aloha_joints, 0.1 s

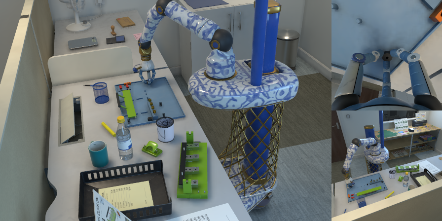R joints 48 63 -9 85 14 34 26, 362 -422 24, -1 0 -100, 0 -100 0, 19, tips 0 -17 146, 15 9 146, -16 9 146. Torso joints 593. Base. Camera 635 1588 1106, -15 -83 -54, -97 22 -6
[0.843, 1.093, -0.154, 1.484, 0.242, 0.591, 0.451, 0.13, 0.000, -0.017, 0.146, 0.015, 0.009, 0.146, -0.016, 0.009, 0.146, 0.593, 0.000, 0.000, 0.000]

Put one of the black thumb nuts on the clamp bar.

[0.840, 1.067, -0.158, 1.496, 0.240, 0.604, 0.452, 0.03, 0.000, -0.010, 0.143, 0.006, 0.004, 0.142, -0.006, 0.003, 0.141, 0.593, 0.000, 0.000, 0.000]
